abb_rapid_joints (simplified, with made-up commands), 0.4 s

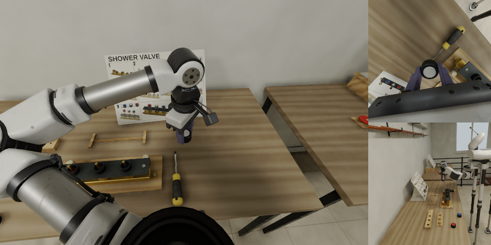R joints -62 101 68 133 67 98 53, 558 -42 165, 1 0 -100, -78 62 -1, 39. Torso joints 583. Base. Head -6 47. Camera 250 -8 554, 68 -7 -73, -10 -100 0
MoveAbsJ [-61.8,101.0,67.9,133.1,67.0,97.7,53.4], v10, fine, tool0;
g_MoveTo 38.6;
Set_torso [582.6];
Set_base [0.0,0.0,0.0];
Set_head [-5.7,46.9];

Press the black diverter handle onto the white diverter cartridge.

MoveAbsJ [-81.5,101.4,64.6,136.0,63.6,98.5,69.3], v300, fine, tool0;
g_MoveTo 28.7;
Set_torso [579.4];
Set_base [0.0,0.1,0.0];
